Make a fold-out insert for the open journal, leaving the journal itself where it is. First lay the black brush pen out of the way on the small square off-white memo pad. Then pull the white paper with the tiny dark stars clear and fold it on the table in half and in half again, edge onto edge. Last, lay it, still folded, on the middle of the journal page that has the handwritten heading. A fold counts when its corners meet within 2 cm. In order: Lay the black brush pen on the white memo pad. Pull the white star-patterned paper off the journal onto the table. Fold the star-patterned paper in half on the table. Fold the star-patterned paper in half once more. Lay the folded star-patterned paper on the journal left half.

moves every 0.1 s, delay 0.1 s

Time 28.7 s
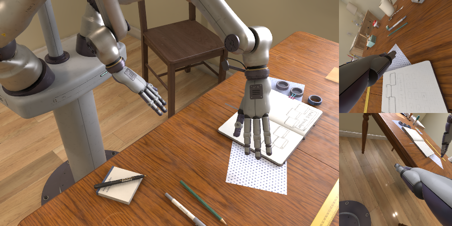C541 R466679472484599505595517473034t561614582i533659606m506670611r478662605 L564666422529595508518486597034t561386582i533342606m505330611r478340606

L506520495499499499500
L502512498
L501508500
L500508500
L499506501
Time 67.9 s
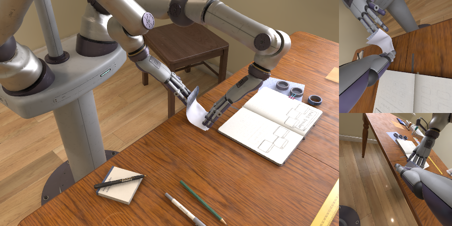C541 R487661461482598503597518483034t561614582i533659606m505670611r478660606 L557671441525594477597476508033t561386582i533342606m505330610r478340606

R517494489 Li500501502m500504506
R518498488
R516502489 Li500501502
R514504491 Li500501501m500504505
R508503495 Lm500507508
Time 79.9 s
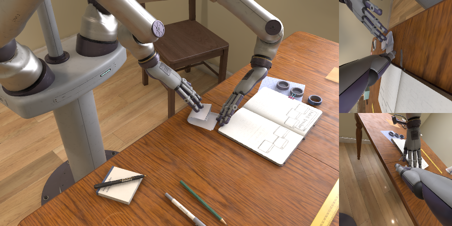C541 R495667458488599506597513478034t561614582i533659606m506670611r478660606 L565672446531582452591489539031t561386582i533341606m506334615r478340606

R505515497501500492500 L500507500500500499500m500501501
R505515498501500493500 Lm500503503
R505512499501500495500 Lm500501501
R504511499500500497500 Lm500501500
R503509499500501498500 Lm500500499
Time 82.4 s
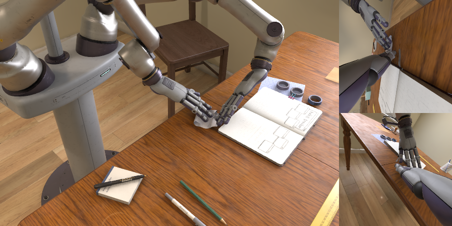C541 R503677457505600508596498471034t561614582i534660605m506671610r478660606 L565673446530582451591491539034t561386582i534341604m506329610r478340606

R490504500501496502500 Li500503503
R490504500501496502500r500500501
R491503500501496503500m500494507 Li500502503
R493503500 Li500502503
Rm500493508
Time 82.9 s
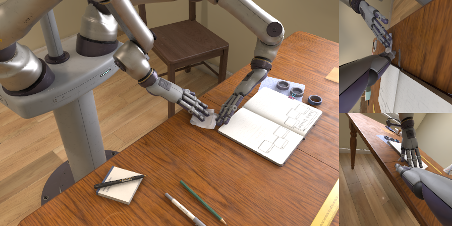C541 R500677457504600508597498477035t561614582i534660604m506672609r478660606 L565673446530582451591490539034t561386582i534340603m506329610r478340606

R496504501 Li499504505
Rm500493509 Li499505506
Rm500492509 Li499505507
R497497500500500503500 Li499506507
R496488501499500504500
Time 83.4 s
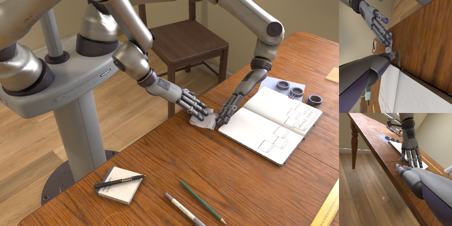C541 R500677457504600508597498478035t561614582i534660604m505671609r478660606 L565673446530582451592490539034t561386582i534341604m505329610r478340606

R492481505499501505500r500500499
R487478511499502507500m500498502
R483484517499503507500m500504496 Li499505506
R480492521499503507500m500506494
R480500521499503507500m500505494
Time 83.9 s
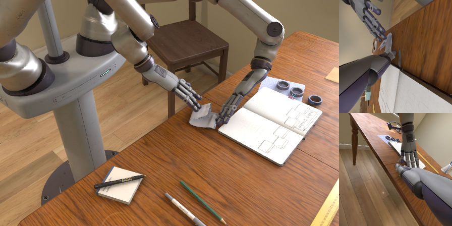C541 R493668462494600505596507474032t561614582i534660604m505666615r478660606 L565673446529582450592491539034t561386582i533341605m505329610r478340606

R483503519499502506500r500500501
R489504512499501504500m500501498
R496502505m500501498
hold
hold
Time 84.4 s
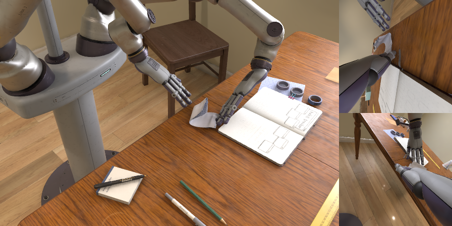C541 R486669469487599504595513471035t561614582i534660604m506671610r478660606 L565673446529582450592491539034t561386582i533341605m506329610r478340606

Li499505507
hold
hold
R494502502500501501500 L500499500i499504505
R486506506500503501500 L499492501503500497500
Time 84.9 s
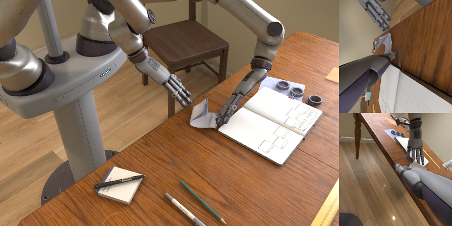C541 R485669469487599504594514470035t561614582i534660604m505671610r478660606 L565673446529582450592491539033t561386582i533343607m506329610r478340606

R483511507500504500500 L498489501506501498500
R486516505500503500500 L495490501509501499500i500501500
R492519503 L491494502512502500500i500496495
R497518501r500500499 L488497504514502502500i500497496
R499514501 L486499505515502502500i500497496
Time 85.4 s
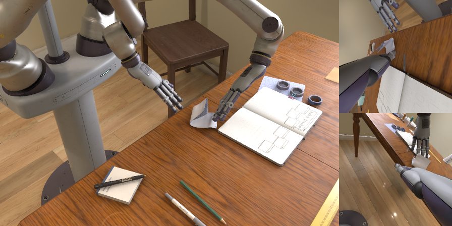C541 R480676472487599505593513466035t561614582i534660604m505671610r478661605 L562669448529588463593485534033t561386582i533343608m506329610r478340606

Rr500497503 L486500505514502502500
Rr500499502 L488501504512502501500
Rr500498503 L492501503509501501500
R499505499r500498503 L495501502505500501500
Rr501496506 L498501500502500500500
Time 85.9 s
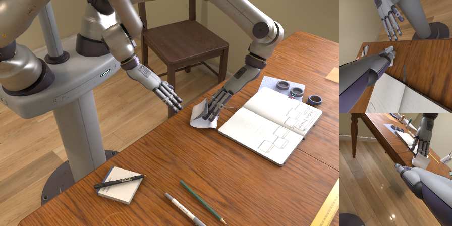C541 R480677472490599503593510465035t561614582i534660604m506671610r477663602 L556669451525595482594480528034t561386582i533341605m505329610r478340606

hold
Rr501495507
Rr500496505
R498503501503501504500
R497500505503503504500
R497499506502506504500 L497501501
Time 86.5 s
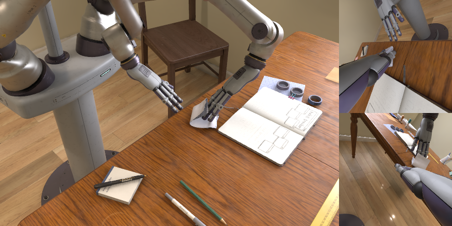C541 R480677472490599503593510464035t561614582i534660604m506671610r478663604 L556669451525595483594480528034t561386582i533341605m505329610r478340606

R498501505502509503500 L492503503500498501500
R499503502502509501500r500501498 L491505503
R501503499501506501500r500502497 L494506502500498500500
L497507501
R501501499 L499507501
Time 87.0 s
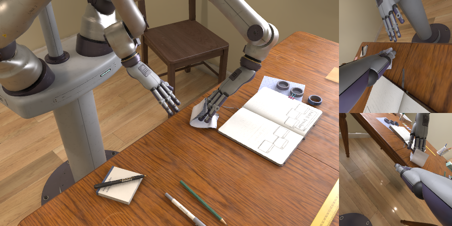C541 R479678474488599507587514452035t561614582i534660604m505671610r478661606 L552671452525595483593481530034t561386582i533341605m506329610r478340606

R500500500500500500500r500499501 L496506500500502500500
R500500500 L491505498500505499500
L486504497501506499500i500501502
L485504497501507498500m500502502
L485503498501508498500i500502503
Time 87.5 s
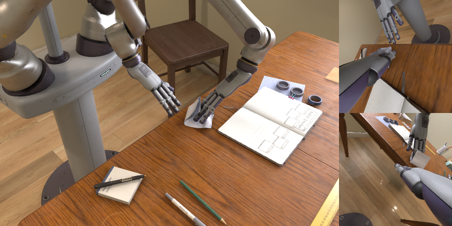C541 R480678474488599507587514452035t561614582i534660604m506671610r478660606 L549673451523596482595482526035t561386582i534340603m505328608r478340606

L485503497501508498500i500503504m500504504
L485503497500508497500m500505505
L486503498500507497500i500503504
L490503499m500504505
L496504499501502497500m500504505
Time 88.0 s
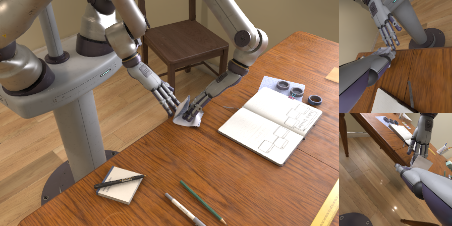C541 R480678474488599507587514452035t561614582i534660604m505671610r478660606 L540673450520596478598483513034t561386582i534341605m506330610r478340606

Li500503503
Lm500503504
hold
hold
hold
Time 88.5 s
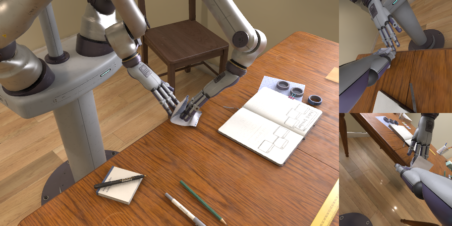C541 R480678474488599507587514452035t561614582i534660604m506671610r478660606 L539673450519596478598483512033t561386582i533341605m506330610r478340606

hold
hold
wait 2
R499497497500498500500
R498493495500497500500
R497491495500496500500 Lm500504505
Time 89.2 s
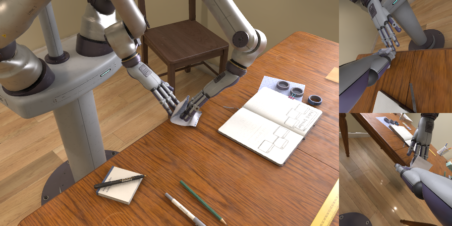C541 R479677473488599507588514454035t561614582i534660604m505671610r478660606 L539673450519596478598483512033t561386582i533341605m506330610r478340606

R497491496500496500500
R498492495500496500500
R500492495500496500500
R503493494500496500500
R504495494500496500500
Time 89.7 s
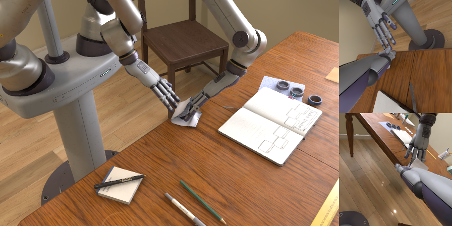C541 R479672470487599505591514461035t561614582i534660604m505671610r478660606 L539673450519596478598483512033t561386582i533342606m506330611r478340606

R503497496 Li500501502
hold
hold
Li500501501
L500504500501501497500
R501500497500498500500 L502506501501499499500i500501501
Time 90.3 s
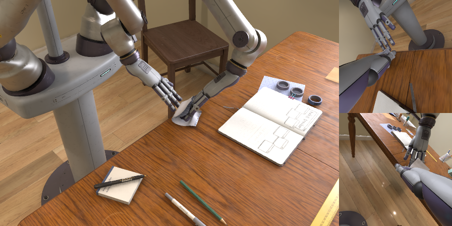C541 R479671469487599505592514463035t561614582i534660604m505671610r478660606 L539673450519596478598483512033t561386582i533341606m505330611r478340606

R501499495500496500500m500499500 L504508502501497501500
R502498493500495499500 L506510502501496503500i500501500
R502498492500494499500m500498500 L507511503502495504500
R503497491500493499500m500499500 L507512504502494506500
R503497490500493499500m500500501 L507511503502494506500i500502502m500506506
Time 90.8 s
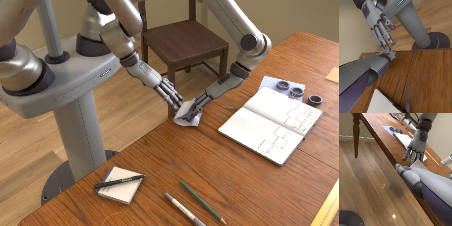C541 R480671466488599504595513471034t561614582i534660604m506669611r478660606 L541676451510598481598493518034t561386582i534341604m506329609r478340606

R503498490500493499500m500501500 L507510503502494505500m500506506
R503498490499493499500 L505509503501495504500i500502503
R503498491499493499500m500501499 L504508503501496502500i500502503m500506506
R502498491500494499500 L503506501501498500500m500506507
R501498493500494499500 L502505500501499499500
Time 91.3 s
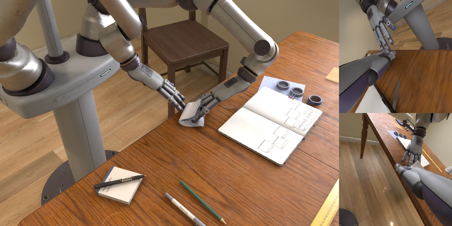C541 R482670461489599502598511483034t561614582i534660604m505669612r478660606 L542679453500599483596504527034t561386582i534341604m505330610r478340606

R501498495500495499500m500502499 L502504500
Li500503504
Lm500506507
hold
Rm500501499 Lm500506507
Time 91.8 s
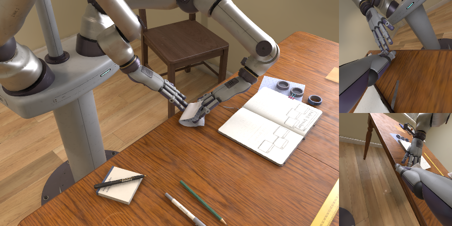C541 R482669459490599501599510490034t561614582i534660604m506670611r478660606 L542679453499599483596506527034t561386582i534341605m505330610r478340606

R501500499m500499500 Lm500506507
R502497497500498500500
R502494495501496500500 Li499503504
R504494494502496499500
R505496493502496499500m500501500 Li499504504m500506507
R505499492502495499500
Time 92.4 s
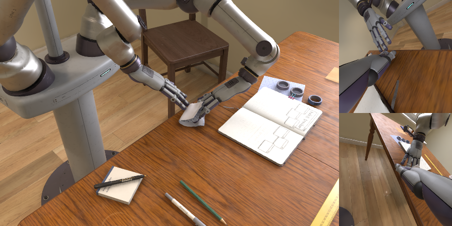C541 R483667457490600502599510494034t561614582i534660604m506669611r478660606 L542679453499599483596506527034t561386582i534341605m506330611r478340606

R505500492502494499500
R503501495 Lm500506507
R501500498m500501499
R500500500500500500500m500501498
hold
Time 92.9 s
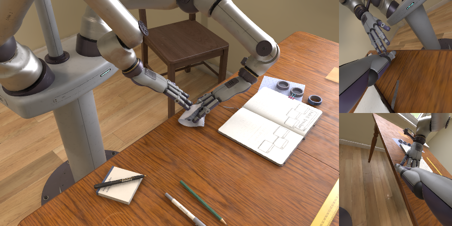C541 R485667454491600503600509502035t561614582i534660604m505671610r478660606 L542679453499599483596506527033t561386582i533342605m506330611r478340606

hold
R501502500498500500500
R502503500496500500500
R502503499495499500500
R502503499496499500500 L502503499i500503504
L502500499
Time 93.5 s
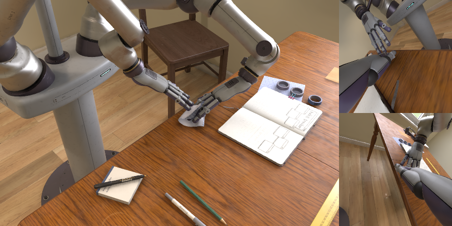C541 R486668453491600498600509502035t561614582i534660604m506671609r478660606 L542679453499599483596506527033t561386582i533342605m505330611r478340606

R500501500499500500500 L502497500i499503504m500505506
Rm500499500 L506495504501498496500i500502503
L511493508501495495500i500500501m500503503
Rm500498502 L512491512501492495500i500499499
Rm500499501 L511488516501490493500i500498497m500501500
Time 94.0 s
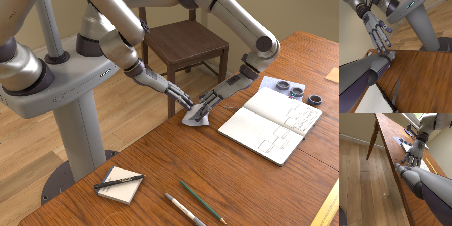C541 R486668453492600496600508502035t561614582i534660604m505671609r478660606 L545677455503599484595502531030t561386582i533344609m505334615r478340606

L510486520501488492500m500497496
L511483524501486491500i500498498m500495495
L511483527501485492500m500496496
L509483527501485493500m500498498
L507487521501488494500
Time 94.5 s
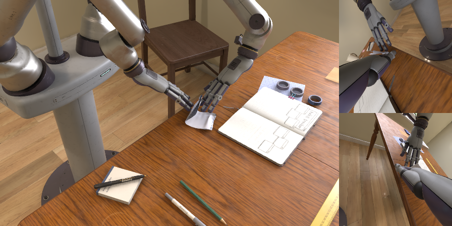C541 R486668453491600497600509502034t561614582i534660604m505670611r478660606 L552668468522597489583487555033t561386582i533341606m506330611r478340606

L505490515501492496500m500499499
L502495508501496498500m500499498
hold
L500500500
hold
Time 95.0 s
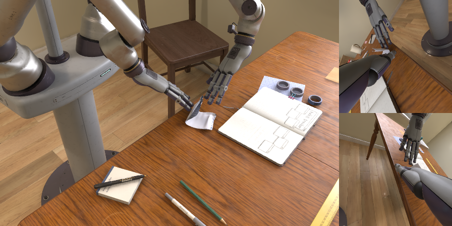C541 R486668453491600496600509502034t561614582i534660604m505670611r478660606 L554665474528596493575482563034t561386582i533341606m506329610r478340606

hold
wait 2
L503500492500504499500
L506499484500508499500
L508498476501511498500
L510498470501513497500
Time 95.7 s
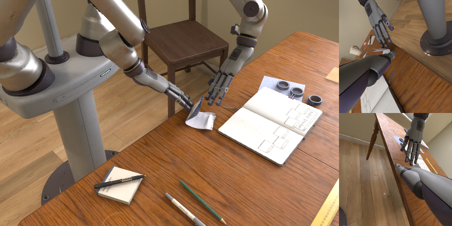C541 R486668453491600496600509502034t561614582i534660604m506670611r478660606 L555665471528595491579482558034t561386582i533341606m506329609r478340606

R500500500 L510498465500515496500
R500499500 L509499465500516496500
R499497499502501501500 L505502465500515497500
R498494498504502501500 L501505467500514497500
R498492498505503501500 L499507475500510497500
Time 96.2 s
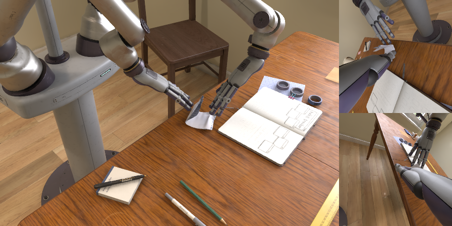C541 R485667453491600498600510501034t561614582i534660604m505670611r478660606 L560664451530594484592476532034t561386582i533341606m506329609r478340606

R499491498506503501500 L499508484500506498500
R501491497 L500510492500504499500
R501492495502501500500 L500511497
R502493495 L500511500
R503494495 L499510500
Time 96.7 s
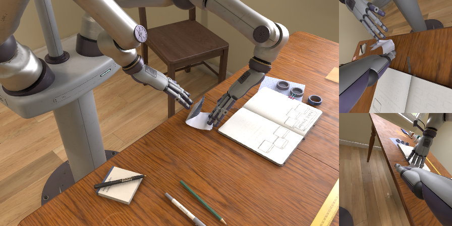C541 R485663452490599505599511499034t561614582i534660604m506670611r478660606 L560669444531593481594474523034t561386582i533341606m505329609r478340606

R505497496 L498507502
R507500496 L495505502i500501500
R508503497 L494504502i500501501m500501501
R509503497 L494503502
R508503497 L497503501i500502501m500503503
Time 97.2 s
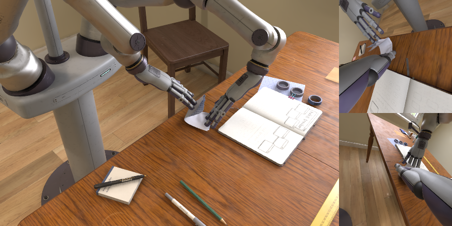C541 R489662450489599505599511498034t561614582i534660604m506670611r478660606 L557671445529594481594476524035t561386582i534340604m505328608r478340606

R507504497 Li500502502m500504504
R507505498 L500503500i500503502
R507506498 Li500502503m500504505
R507506497 Li500502503m500504505
R506505497 Li500503504m500504505
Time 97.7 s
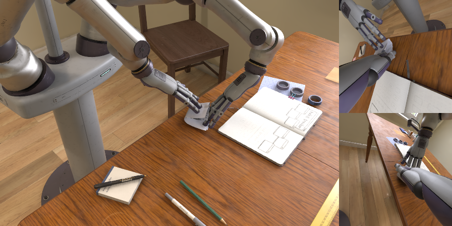C541 R492664448489599505599511498034t561614582i534660604m505670611r478660606 L556671445529594480594476524034t561386582i534341604m505329609r478340606

R503503499 L501503500501500497500i500502503m500504505
Lm500504505
hold
Lm500504505
L502503499
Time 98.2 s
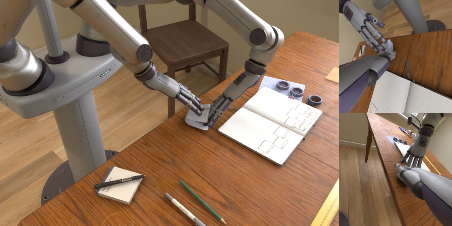C541 R494666448490599505599511498034t561614582i534660604m505670611r478660606 L556671446529594481594476524034t561386582i533341605m506329610r478340606

L502499499i500502502m500505506
L502494499
L506491498500502497500
L509490498500504498500i500499499m500502502
L509491503500500499500m500497497
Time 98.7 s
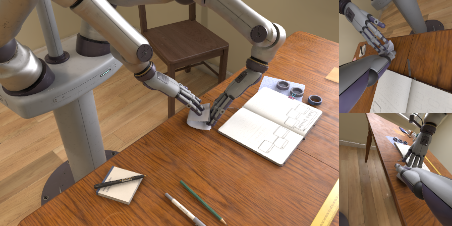C541 R494666448490599505599511498034t561614582i534660604m505670611r478660606 L558668445530593480594474522030t561386582i533343607m505334615r478340606

L509492509500495498500i500499498m500496495
L511491516500490498500i500499499
L510490521500486499500
R501502500 L507489525500484500500m500499498
R502505499 L503490526500485501500m500500499
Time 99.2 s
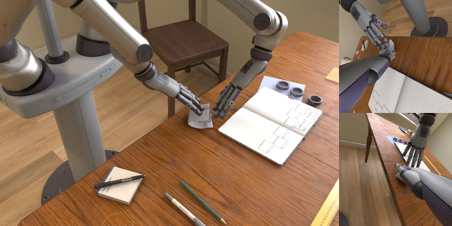C541 R494666448490599505599511498034t561614582i534660604m505670611r478660606 L564662454535593486588472539034t561386582i534341605m505330611r478340606

R502505499 L501492522500489501500
R502505500 L500495515500492501500m500501500
R501503500 L500497507
hold
hold
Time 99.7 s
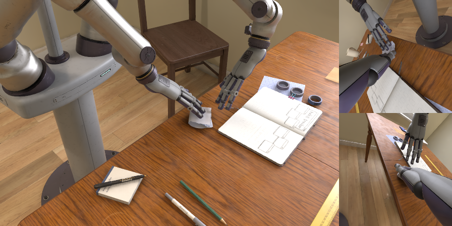C541 R495668448490599505599511498034t561614582i534660604m505670611r478660606 L564660462536593491582474550033t561386582i534341605m506330610r478340606

L500500500m500500501
hold
R501502502501500500500
R502504504502500500500
R503505504502500500500
R502505503502501500500 Lm500500499
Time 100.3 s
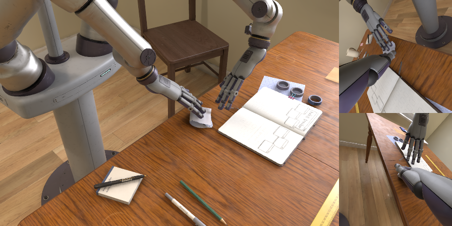C541 R496669449490599507599511499034t561614582i534660604m506670611r478660606 L564660462536593491582473550033t561386582i534341605m505330611r478340606

R501506502
R501507501502500500500
R501507501
R500507501501500500500
R500507501501501500500 Lm500500501
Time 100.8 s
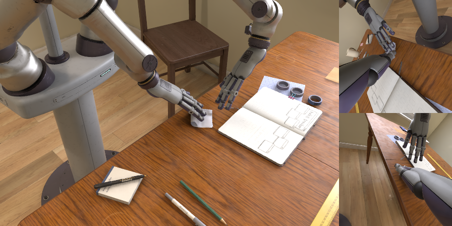C541 R496673450490599510599511498034t561614582i534660604m506670610r478660606 L564660462536593491582473550033t561386582i534341605m506330610r478340606

R500507500m500500501
R500504500500500500500
R499503501m500498503
Rm500497504 Lm500500499
hold
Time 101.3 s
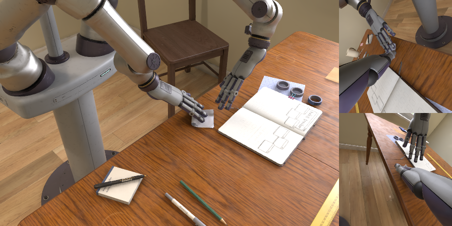C541 R497674450491599511600509498035t561614582i534660604m506672609r478660606 L564660462536593491582473550033t561386582i533341605m505330611r478340606

Rm500497504
R497504503500501502500
R497505504500502502500m500496504
R497505505500504502500 L500501495500503500500m500500501
R497505507500505502500 L499503490500507500500
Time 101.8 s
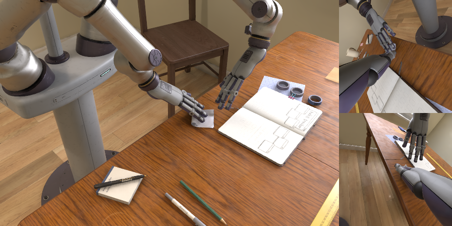C541 R497674450492599511600509496035t561614582i534660604m505672609r478660606 L564660461536593491583473550033t561386582i533341605m505330610r478340606

R496505509500506502500m500496505 L498505483500511500500
R496504509500507502500 L497505479500514500500
R497504510500508502500m500495506 L496506477500516500500
R497505511500509502500m500495506 L496506478500515500500
R498505512499509502500m500494507 L496506482500512500500
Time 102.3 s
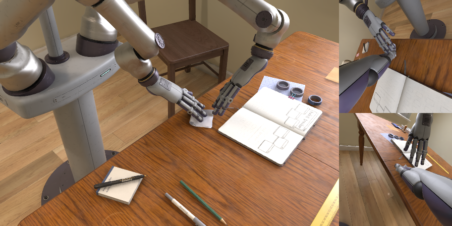C541 R497674454493599513598509483035t561614582i534660604m506671609r478660606 L562662451532593482592474528033t561386582i533341605m505330611r478340606

R498505511500509502500 L497506489500508500500
R497504509500508502500 L498509494m500500499
R497504507500506502500 L498511498
Rm500493508 L498512500
L499511501
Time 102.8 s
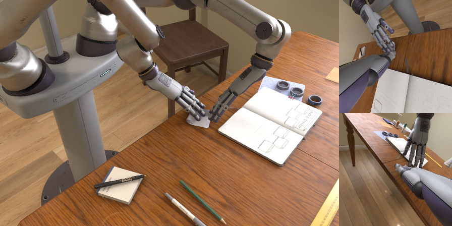C541 R498674459496599513595508469035t561614582i534660604m505671609r478660606 L560667446530593479595474519033t561386582i533341605m505330611r478340606

L499511501
Rm500493508 L498510501
L499507500m500500501
Lm500501502
Lm500500501
